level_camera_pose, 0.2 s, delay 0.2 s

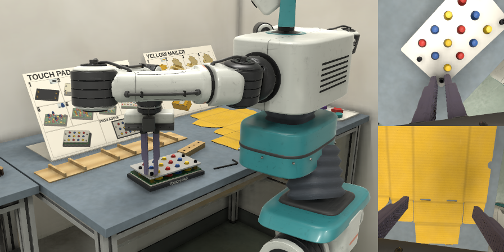R 261 404 1557, 0 100 0, 61 0 -79, 126. L -104 475 1100, 0 100 -1, 100 0 1, 15. Base. Camera 1354, 0 30 95, 100 0 0
R565601639500600500561500421126 L474619525500600499600500501015 B500500500

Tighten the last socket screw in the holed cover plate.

L474618525500600499586500550015
